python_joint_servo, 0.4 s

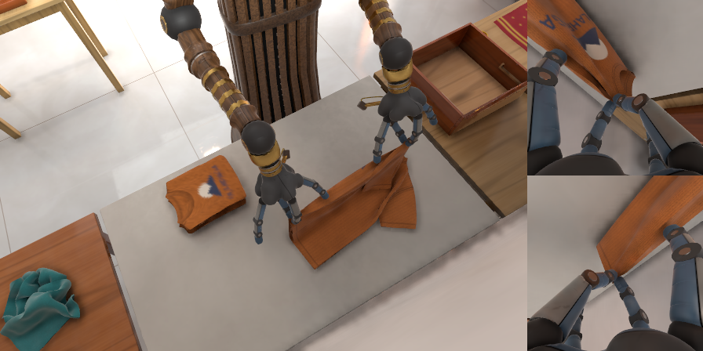R joints 93 14 -104 92 14 -59 -2, 663 -238 918, 49 11 -86, 84 20 50, 0, tips 0 -7 179, 115 0 177, -1 11 179, -116 0 177. L joints -6 -13 -7 103 -15 -63 28, 565 184 917, 49 11 -87, -84 -19 -50, 0, tips 0 8 179, 115 0 177, 0 -11 180, -115 0 177. Torso joints 670. Base. Camera 944 -361 1855, -42 9 -90, 35 93 -7
right.servo_j([1.623, 0.239, -1.815, 1.612, 0.243, -1.023, -0.034])
right.gripper.move(0.000)
right.move_thumb(0.000, -0.007, 0.179)
right.move_index(0.115, 0.000, 0.177)
right.move_middle(-0.001, 0.011, 0.179)
right.move_ring(-0.116, 0.000, 0.177)
left.servo_j([-0.098, -0.223, -0.119, 1.797, -0.268, -1.103, 0.494])
left.gripper.move(0.000)
left.move_thumb(0.000, 0.008, 0.179)
left.move_index(0.115, 0.000, 0.177)
left.move_middle(0.000, -0.011, 0.180)
left.move_ring(-0.115, 0.000, 0.177)
torso.move(0.670)
base.move(0.000, 0.000, 0.000)

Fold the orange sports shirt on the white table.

right.servo_j([1.665, 0.388, -2.030, 1.597, 0.272, -0.907, 0.149])
right.move_thumb(0.000, 0.016, 0.163)
right.move_index(0.116, 0.000, 0.177)
right.move_middle(0.000, -0.023, 0.154)
left.servo_j([-0.104, -0.284, -0.134, 1.762, -0.304, -1.016, 0.546])
left.move_thumb(0.000, -0.016, 0.162)
left.move_middle(0.000, 0.024, 0.153)
